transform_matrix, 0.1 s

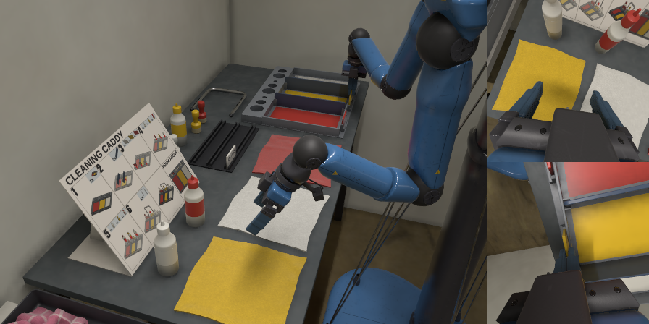R 311 -597 896, 0 0 -100, 100 0 0, 4. L 417 360 979, 50 7 -86, 14 -99 0, 94. Base. Camera 170 1178 1708, 27 -78 -56, -95 -33 0
right matrix: 0.003 1.000 -0.004 0.311 1.000 -0.003 0.000 -0.597 0.000 -0.004 -1.000 0.896; gripper: 0.004
left matrix: 0.855 0.144 0.498 0.417 0.125 -0.990 0.072 0.360 0.503 0.000 -0.864 0.979; gripper: 0.094
base: 0.000 0.000 0.000

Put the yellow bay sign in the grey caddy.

right matrix: 0.003 1.000 -0.004 0.312 1.000 -0.003 -0.001 -0.597 -0.001 -0.003 -1.000 0.892; gripper: 0.000
